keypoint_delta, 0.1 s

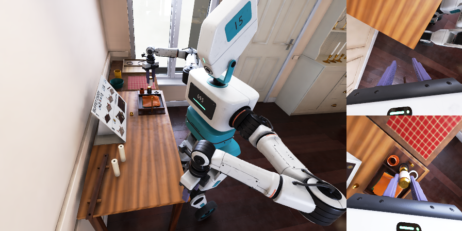R -132 691 1261, -1 100 0, 76 0 65, 39. L 128 659 315, 0 100 0, 68 0 73, 55. Base. Camera 837, 6 64 77, 100 -9 0

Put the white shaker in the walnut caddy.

R542524515510500505495499492 L500500500 B500500500
